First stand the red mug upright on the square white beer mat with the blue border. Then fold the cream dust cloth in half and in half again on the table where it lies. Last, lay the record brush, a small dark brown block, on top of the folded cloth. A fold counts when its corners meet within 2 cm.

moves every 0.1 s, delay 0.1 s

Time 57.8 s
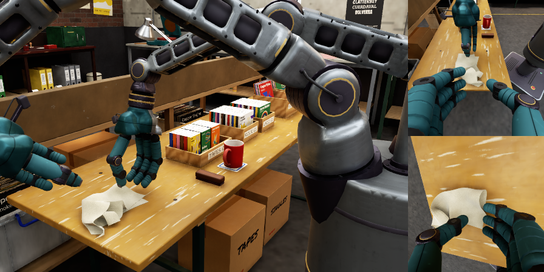C519 R441629512483596476557529577044t500462732i537534734m500534734r463534734e554504493 L413595445542564564583500445056t500544732i537459735m500459735r463459735e465479422

R496508512488497509500t500498500
R498512507491498507500
R500510502494499504500 L501498498
hold
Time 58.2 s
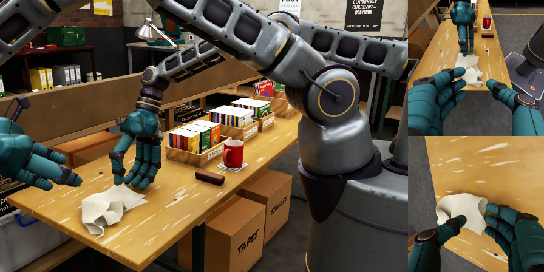C519 R439633516475589462549546574052t500459732i537538734m500539735r463539735e557512508 L413595445542564564583500445056t500544732i537459735m500459735r463459735e465479422

hold
hold
R502499500 L502498500
R500499501
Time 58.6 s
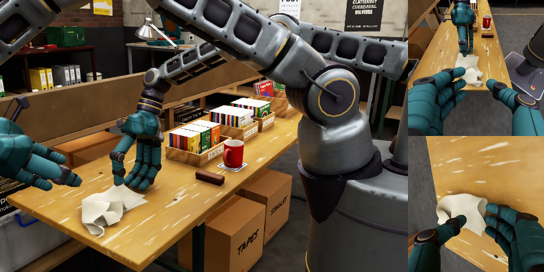C519 R439633516474588460549547573052t500459732i537538734m500539735r463539735e558514510 L413595445542564564583500445056t500544732i537459735m500459735r463459735e465479422

R495499504
R489499507
R485500507501501501500
R484500504
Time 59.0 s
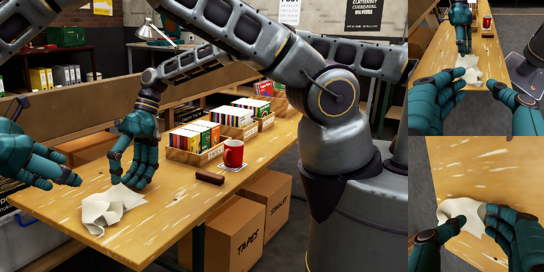C519 R435634518475588461549547573052t500459732i537538734m500539735r463539735e556520510 L413595445542564564583500445056t500544732i537459735m500459735r463459735e465478422

R486499495
R490499489
R492499486 L501498499
R495498489
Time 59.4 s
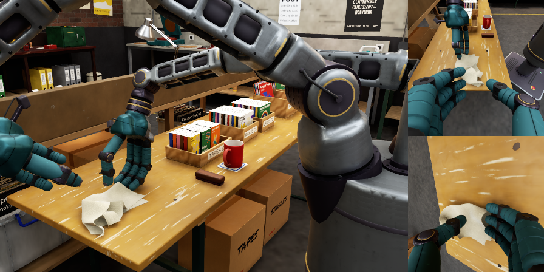C519 R429634516474588461549547573052t500459732i537538734m500539735r463539735e554533508 L413595445542564564583500445056t500544732i537459735m500459735r463459735e465478422

R498499493
hold
hold
hold
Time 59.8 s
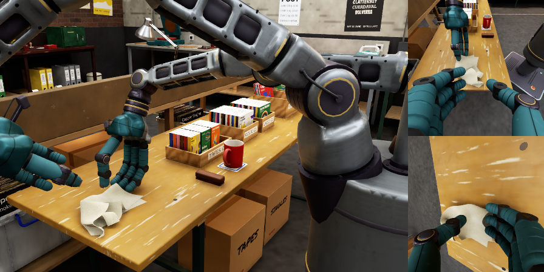C519 R428634514474588462549547573052t500459732i537538734m500539735r463539735e553536506 L413595445542564564583500445056t500544732i537459735m500459735r463459735e465479422

hold
hold
R504497498
R505497497
hold
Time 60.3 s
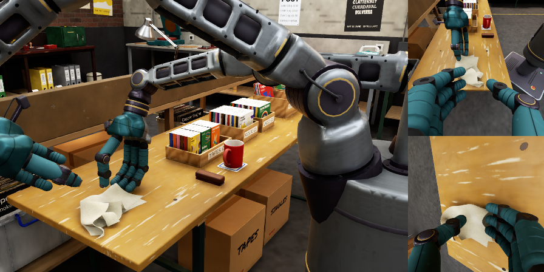C519 R428634514473588461549547573052t500459732i537538734m500539735r463539735e553535506 L413595445542564564583500445056t500544732i537459735m500459735r463459735e465479422

R504497498
hold
hold
hold
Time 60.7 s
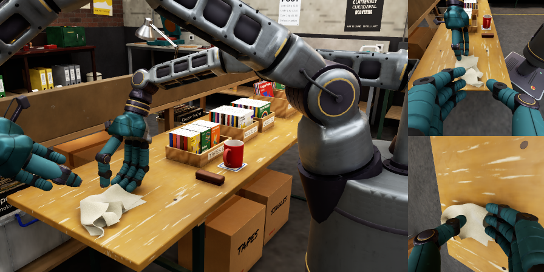C519 R428634514473588461549547573052t500459732i537538734m500539735r463539735e553532506 L413595445542564564583500445056t500544732i537459735m500459735r463459735e465479422

Rt500505500i500495500m500494500r500495500
hold
Rt500505500i500495500m500494500r500495500
Rt500505500i500495500m500494500r500495500
Rt500505500i500495500m500494500r500495500
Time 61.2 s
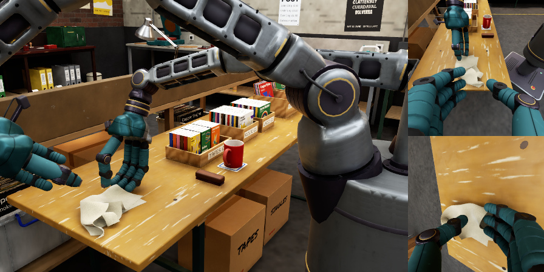C519 R428634514473588461549547573042t500463732i537534734m500533735r463534735e553532506 L413595445542564564583500445056t500544732i537459735m500459735r463459735e465479422

Rt500505500i500495500m500494500r500495500
Rt500505500i500495500m500494500r500495500
Rt500505500i500495500m500494500r500495500
Rt500505500i500495500m500494500r500495500
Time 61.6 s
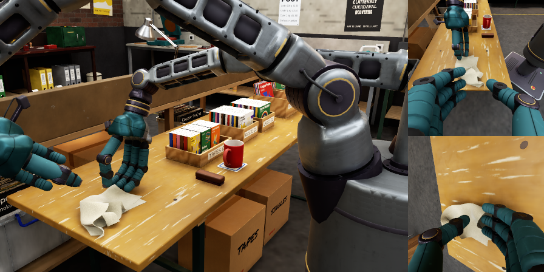C519 R428634514473588461549547573029t500469732i537528734m500526735r463528735e553532506 L413595445542564564583500445056t500544732i537459735m500459735r463459735e465479422

Rt500504500i500495500m500494500r500495500
Rt500504500i500495500m500494500r500495500
Rt500504500i500495500m500494500r500495500
Rt500504500i500495500m500494500r500495500
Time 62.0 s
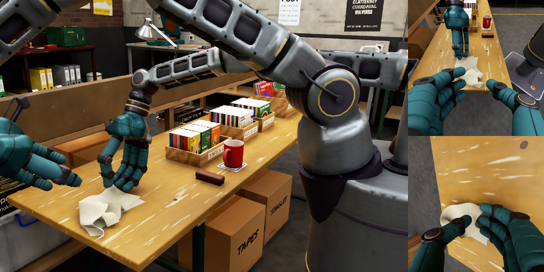C519 R428634514473588461549547573017t500474732i537522734m500519735r463522735e553532506 L413595445542564564583500445056t500544732i537459735m500459735r463459735e465479422

Rt500504500i500495500m500494499r500495500
Rt500504500i500495500m500494499r500495500
Rt500504500i500495500m500494500r500495500
Rt500504500i500495500r500494500
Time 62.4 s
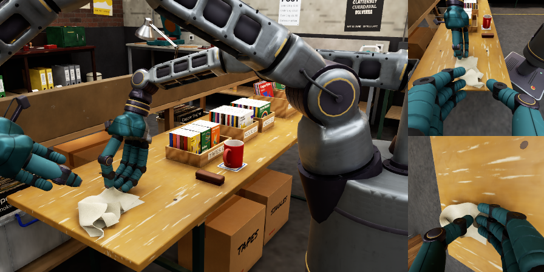C519 R428634514473588461549547573005t500479732i537516734m500512734r463517735e553532506 L413595445542564564583500445056t500544732i537459735m500459735r463459735e465479422

Rt500504500i500495500m500495500r500494500
Rt500505500i500495500r500494499
Rt500505500i500495500r500494500
Rt500502499i500499500m500497499r500499500
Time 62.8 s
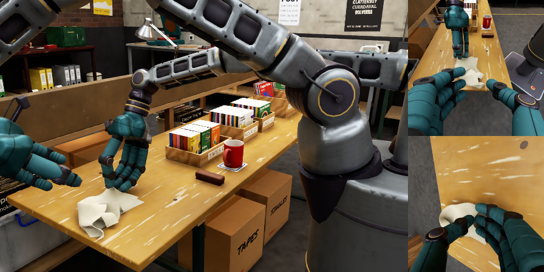C519 R428634514473588461549547573000t500481732i537510735m500509736r463510735e553532506 L413595445542564564583500445056t500544732i537459735m500459735r463459735e465479422

Rt500507497i500498499m500493497r500497499
Rt500512495i500496498m500490496r500495498
Rt500516493i500494497m500488495r500493497
Rt500515494
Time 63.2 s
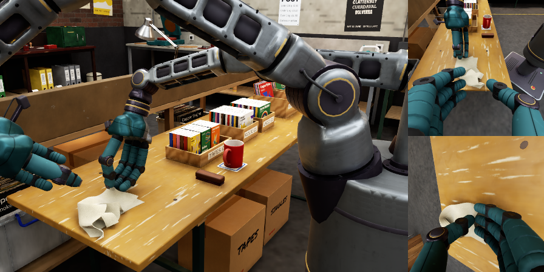C519 R428634514473588461549547573000t500482732i537506734m500510736r463506734e553532506 L413595445542564564583500445056t500544732i537459735m500459735r463459735e465479422

Ri500497499
hold
hold
hold
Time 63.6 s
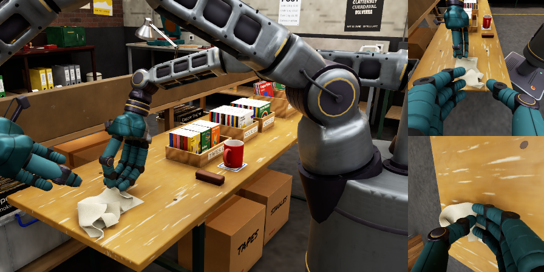C519 R428634514473588461549547573000t500487731i537501732m500512737r463501732e553532506 L413595445542564564583500445056t500544732i537459735m500459735r463459735e465479422

hold
hold
hold
hold
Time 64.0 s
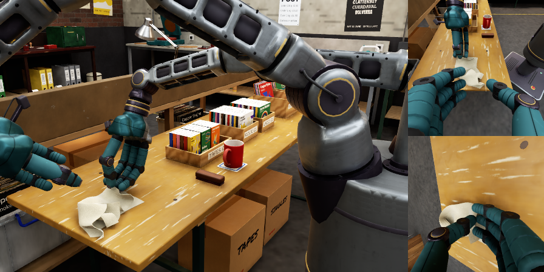C519 R428634514473588461549547573000t500487731i537501732m500512737r463501732e553532506 L413595445542564564583500445056t500544732i537459735m500459735r463459735e465479422

hold
hold
hold
hold
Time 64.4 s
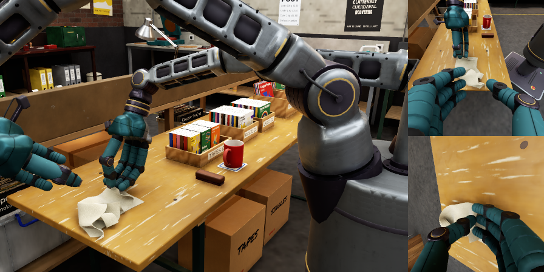C519 R428634514473588461549547573000t500487731i537501732m500512737r463501732e553532506 L413595445542564564583500445056t500544732i537459735m500459735r463459735e465479422

R503488496501500500500
R503477493501500499500
R503466491502500499500
R504465491
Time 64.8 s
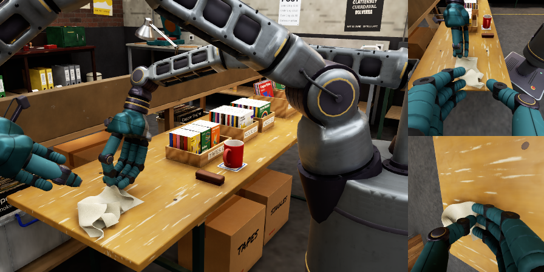C519 R428630513473588462549547573000t500487731i537501732m500512737r463501732e553527506 L413595445542564564583500445056t500544732i537459735m500459735r463459735e465479422

R503463490502500499500
R504464490502499498500
R503464490
R503466490501499498500
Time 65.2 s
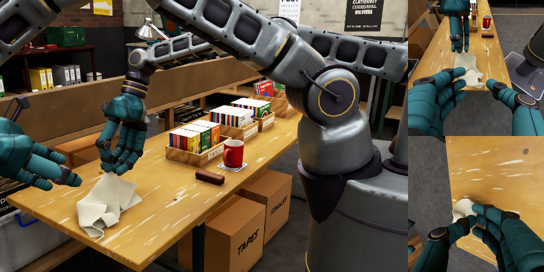C519 R428616509475590464550544575000t500487731i537501732m500512737r463501732e554514502 L413595445543564564583500445056t500544732i537459735m500459735r463459735e465479422

R503478493
R503491497
hold
hold
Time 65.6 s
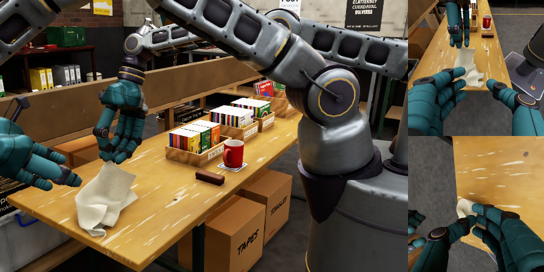C519 R429607507476591465550542576000t500487731i537501732m500512737r463501732e554511500 L413595445542564564583500445056t500544732i537459735m500459735r463459735e465479422

hold
hold
hold
hold
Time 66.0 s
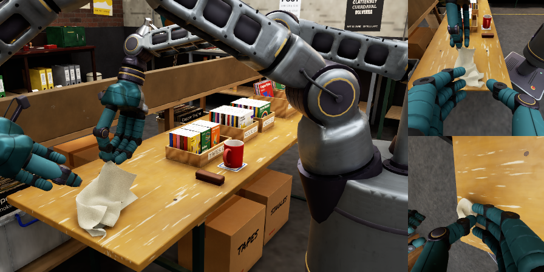C519 R429607507477591465550542576000t500487731i537501732m500512737r463501732e554512500 L413595445542564564583500445056t500544732i537459735m500459735r463459735e465479422

hold
hold
hold
hold
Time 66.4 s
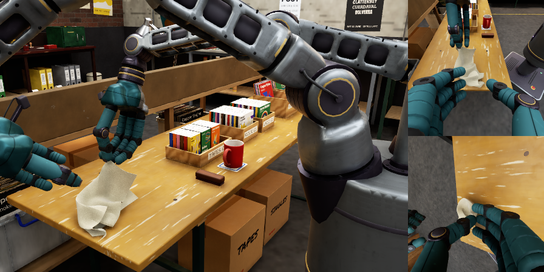C519 R429607507477591465550542576000t500487731i537501732m500512737r463501732e554512500 L413595445542564564583500445056t500544732i537459735m500459735r463459735e465478422

hold
hold
hold
R503496498
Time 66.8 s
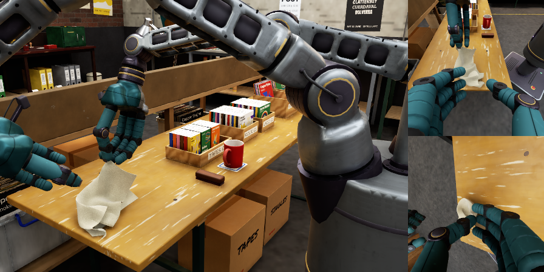C519 R429607507477591465550542576000t500487731i537501732m500512737r463501732e554512500 L413595445542564564583500445056t500544732i537459735m500459735r463459735e465479422

R504488496
R506477493
R508466490
R510461488
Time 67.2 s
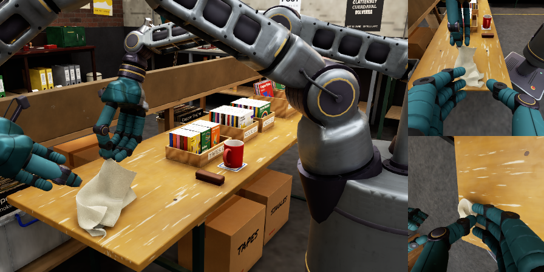C519 R429603506476590465550543575000t500487731i537501732m500512737r463501732e555507499 L413595445543564564583500445056t500544732i537459735m500459735r463459735e465479422

R510458488
R510458488500500499500
R510458488
R511458488
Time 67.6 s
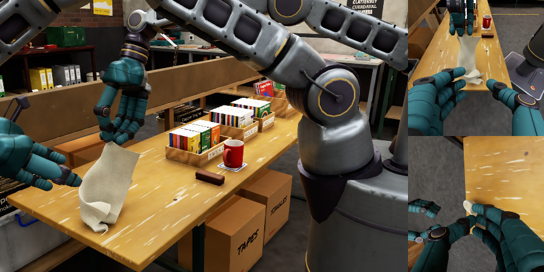C519 R432587502475590465550543575000t500487731i537501732m500512737r463501732e560492496 L413595445543564564583500445056t500544732i537459735m500459735r463459735e465479422

R512458490
R515458492
R517459493
R518459494
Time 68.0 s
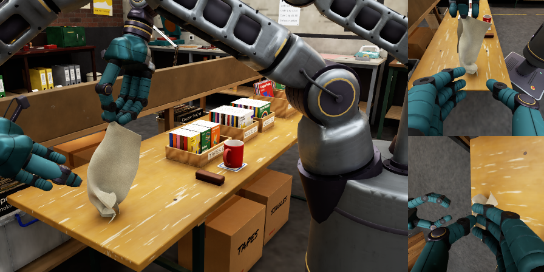C519 R437570498476591465550542575000t500487731i537501732m500512737r463501732e565480493 L413595445543564564583500445056t500544732i537459735m500459735r463459735e465479422

R520459496
R522460497
R523461498
R522462498e509487495
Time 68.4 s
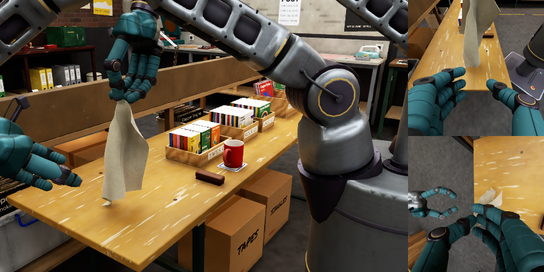C519 R444554496475591465550543575000t500487731i537501732m500512737r463501732e573467491 L413595445543564564583500445056t500544732i537459735m500459735r463459735e465479422

R519465498
R517471498
R510482498
hold
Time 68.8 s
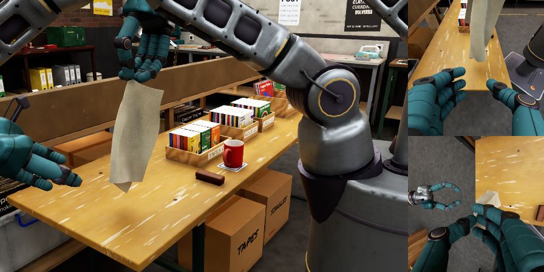C519 R452540496475590465550543575000t500487731i537501732m500512737r463501732e580458489 L413595445543564564583500445056t500544732i537459735m500459735r463459735e465479422

hold
hold
hold
R503498499
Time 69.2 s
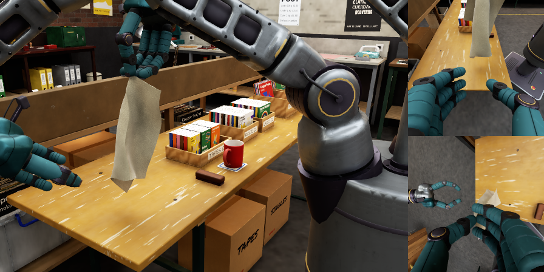C519 R453539496476591465550542575000t500487731i537501732m500512737r463501732e580459489 L413595445542564564583500445056t500544732i537459735m500459735r463459735e465479422

hold
hold
hold
hold
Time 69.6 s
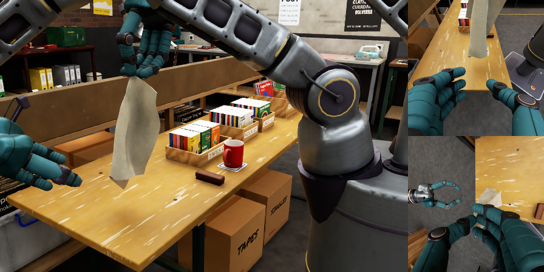C519 R453539496476591465550542575000t500487731i537501732m500512737r463501732e580459490 L413595445542564564583500445056t500544732i537459735m500459735r463459735e465479422

hold
hold
hold
hold
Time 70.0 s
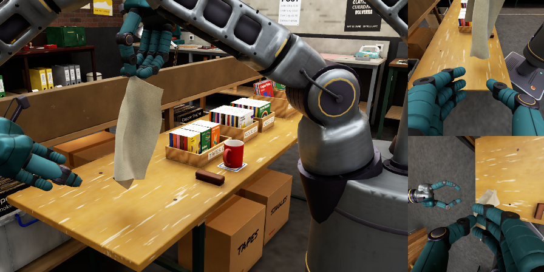C519 R453539496477591465550542575000t500487731i537501732m500512737r463501732e580459490 L413595445542564564583500445056t500544732i537459735m500459735r463459735e465479422

hold
hold
hold
hold
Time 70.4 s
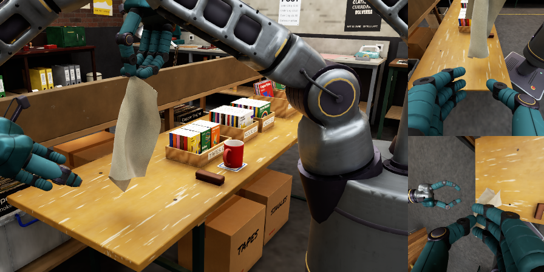C519 R453539496477591465550542575000t500487731i537501732m500512737r463501732e580459490 L413595445542564564583500445056t500544732i537459735m500459735r463459735e465479422

hold
hold
hold
hold
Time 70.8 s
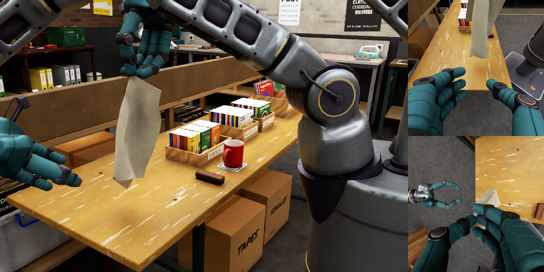C519 R453539496477591465550542575000t500487731i537501732m500512737r463501732e580459490 L413595445542564564583500445056t500544732i537459735m500459735r463459735e465479422

hold
hold
hold
hold
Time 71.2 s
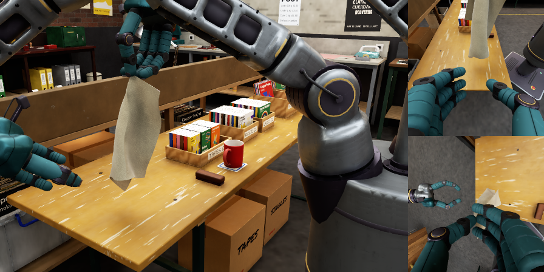C519 R453539496477591465550542575000t500487731i537501732m500512737r463501732e580459490 L413595445542564564583500445056t500544732i537459735m500459735r463459735e465479422

hold
hold
hold
hold
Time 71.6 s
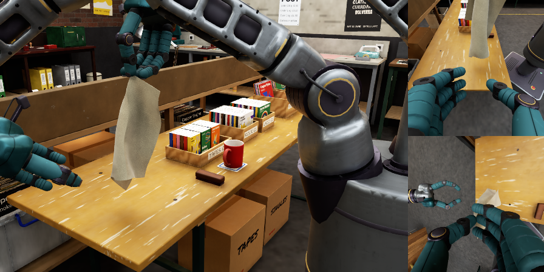C519 R453539496477591465550542575000t500487731i537501732m500512737r463501732e580459490 L413595445542564564583500445056t500544732i537459735m500459735r463459735e465479422

hold
hold
hold
hold
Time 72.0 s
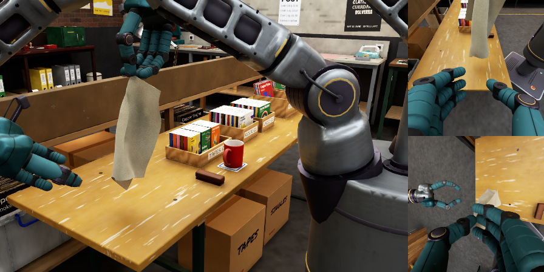C519 R453539496477591465550542575000t500487731i537501732m500512737r463501732e580459490 L413595445542564564583500445056t500544732i537459735m500459735r463459735e465479422

hold
hold
hold
hold
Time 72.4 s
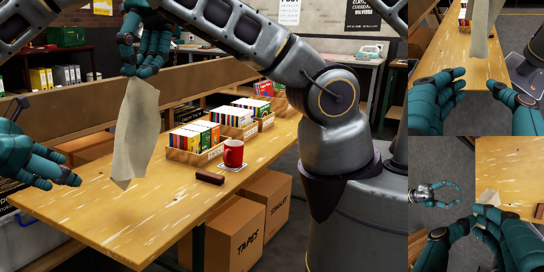C519 R453539496477591465550542575000t500487731i537501732m500512737r463501732e580459490 L413595445542564564583500445056t500544732i537459735m500459735r463459735e465479422

hold
hold
hold
hold
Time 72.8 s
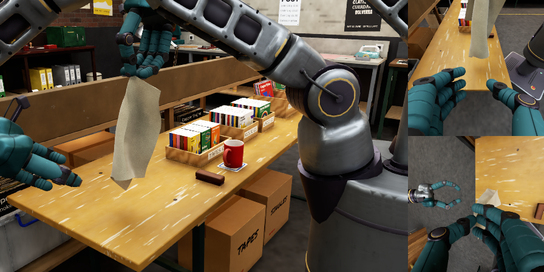C519 R453539496477591465550542575000t500487731i537501732m500512737r463501732e580459490 L413595445542564564583500445056t500544732i537459735m500459735r463459735e465479422

hold
hold
hold
hold
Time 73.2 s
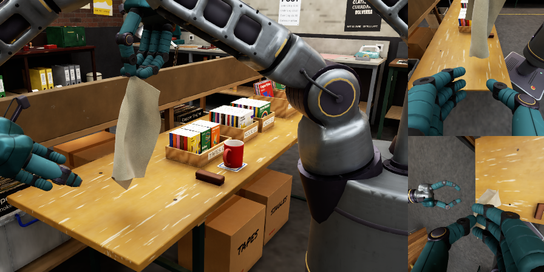C519 R453539496477591465550542575000t500487731i537501732m500512737r463501732e580459490 L413595445542564564583500445056t500544732i537459735m500459735r463459735e465479422

hold
hold
hold
hold
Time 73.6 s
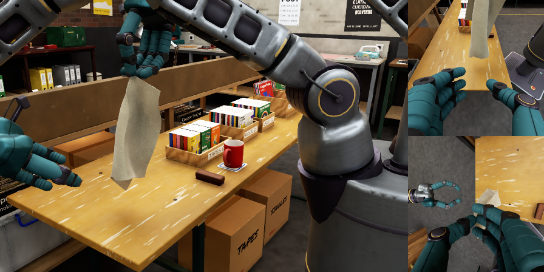C519 R453539496477591465550542575000t500487731i537501732m500512737r463501732e580459490 L413595445542564564583500445056t500544732i537459735m500459735r463459735e465479422

hold
R501498501500506500500 L504489498501498500500
R500498502500513499500 L507478496502496499500
R500498503501516499500 L510467493502494499500
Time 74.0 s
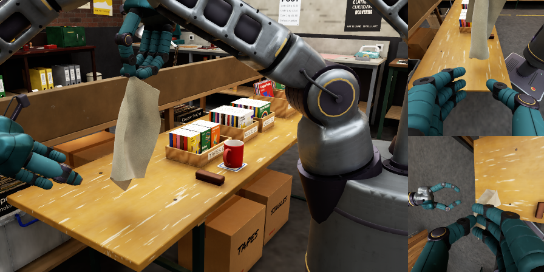C519 R452539496475591466555542572000t500487731i537501732m500512737r463501732e581458489 L413593445542563565584500446056t500544732i537459735m500459735r463459735e466478422

R500497503501516499500 L511461491503492499500
R500498503501515499500 L513456491504491498500
R500498503501515499500 L514453490505491498500
R499499503502515500500 L514451490505492497500
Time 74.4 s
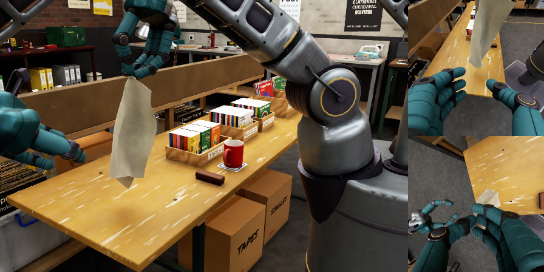C519 R452539498470591473571541558000t500487731i537501732m500512737r463501732e583454485 L418577442534560572590501457056t500544732i537459735m500459735r463459735e474467420

R499498502502516500500 L514450490505492497500
R499498502501516499500 L514451490506492497500
R500498502501515499500 L513453491506492497500
R499498503502515499500 L512459492505493497500
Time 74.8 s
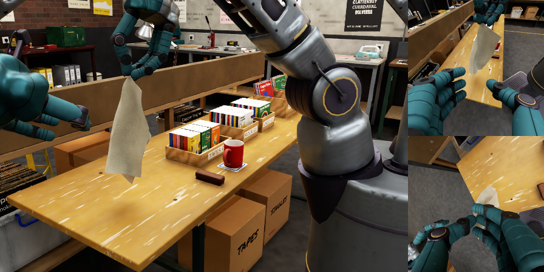C519 R450539500466592481583539540000t500487731i537501732m500512737r463501732e585451479 L423557439525555580595501470056t500544732i537459735m500459735r463459735e485455419

R499499502501515499500 L511466493504494498500
R499499503501515499500 L506479495503497498500
R499499502501515499500
R498498502502515499500
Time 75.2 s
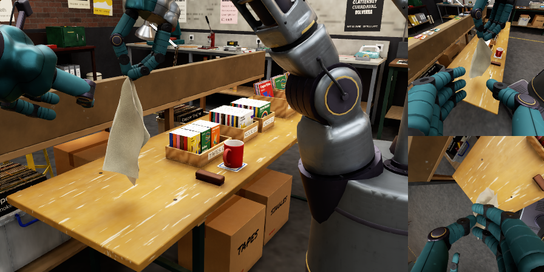C519 R450539502464593489590537521000t500487731i537501732m500512737r463501732e585450473 L426545437519551584597500478056t500544732i537459735m500459735r463459735e492448419

R498499502502515499500
R499498502502515499500
R500498502501515499500
R499498503501515499500
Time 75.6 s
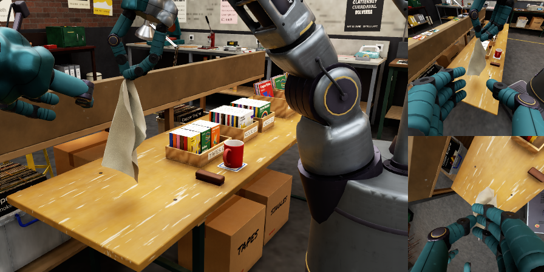C519 R448539504465594498594535501000t500487731i537501732m500512737r463501732e584450466 L425545437521550584597500477056t500544732i537459735m500459735r463459735e491449418

R499500503501514499500
R499499500501509499500
hold
R502498500501500500500 L502498499
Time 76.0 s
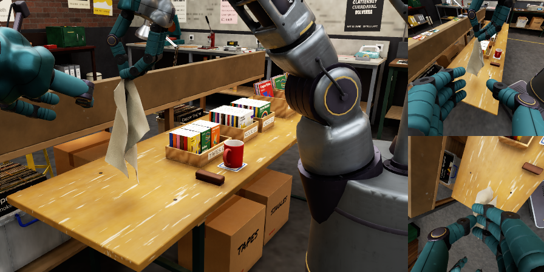C519 R447540505466594505593534485000t500488731i537501732m500512737r463501732e582452461 L425545437521550584597500476056t500544732i537459735m500459735r463459735e491449418

hold
hold
hold
R501499499
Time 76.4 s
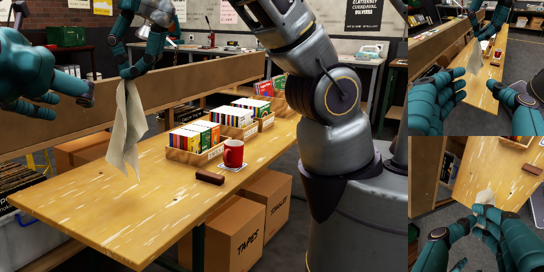C519 R447540505466594505593534486000t500488731i537501732m500512737r463501732e582452460 L426545437521550584597500476056t500544732i537459735m500459735r463459735e491449418

R500499499
hold
hold
hold
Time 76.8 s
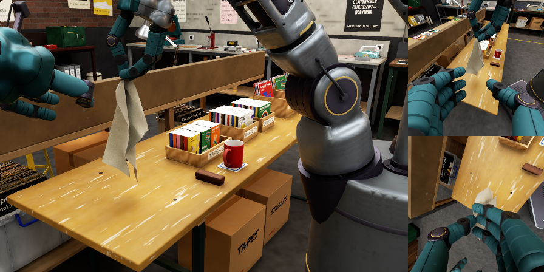C519 R447540505467594505593534486000t500488731i537501732m500512737r463501732e581452460 L426545437521550584597500476056t500544732i537459735m500459735r463459735e491449418

hold
hold
hold
hold
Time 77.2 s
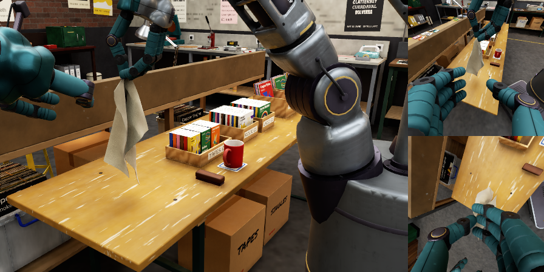C519 R447540505466594505593534486000t500488731i537501732m500512737r463501732e581452460 L426545437521550584597500476056t500544732i537459735m500459735r463459735e491449418

hold
hold
hold
hold
